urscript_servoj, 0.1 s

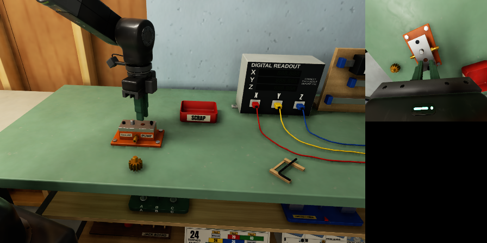R joints 9 27 95 0 58 -99, 474 -129 85, -1 0 -100, 100 2 -1, 16. Torso joints 439. Camera -69 -455 415, 82 30 -49, 35 -94 2
servoj([0.1492, 0.4757, 1.6635, -0.0028, 1.0068, -1.7341])
rq_move(219)
set_torso([0.439])

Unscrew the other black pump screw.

servoj([0.1324, 0.4653, 1.6772, -0.0016, 1.0046, -1.5703])
